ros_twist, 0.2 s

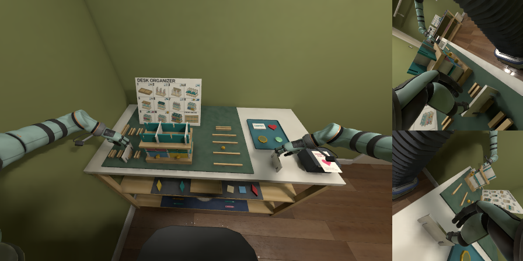R 482 -404 894, 18 0 -98, 7 100 1, 20, tips 13 23 104, 18 56 106, 3 56 105. L 502 392 908, 17 0 -99, 1 100 0, 20, tips 12 -22 105, 18 -55 105, 3 -56 105. Base. Camera 110 3 1437, 69 3 -72, 4 -100 0

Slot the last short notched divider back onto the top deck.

right_twist: {linear: {x: -0.001, y: -0.004, z: -0.060}, angular: {x: 0.00, y: 0.00, z: 0.00}}
right_gripper: {position: 0.020}
right_thumb: {thumb_x: 0.000, thumb_y: 0.000, thumb_z: 0.000}
right_index: {index_x: 0.000, index_y: 0.000, index_z: 0.000}
right_middle: {middle_x: 0.000, middle_y: 0.000, middle_z: 0.000}
left_twist: {linear: {x: 0.000, y: 0.005, z: -0.059}, angular: {x: 0.00, y: 0.00, z: 0.00}}
left_gripper: {position: 0.021}
left_thumb: {thumb_x: 0.000, thumb_y: 0.000, thumb_z: 0.000}
left_index: {index_x: 0.000, index_y: 0.000, index_z: 0.000}
left_middle: {middle_x: 0.000, middle_y: 0.000, middle_z: 0.000}
cmd_vel: {linear: {x: 0.000, y: 0.000}, angular: {z: 0.00}}
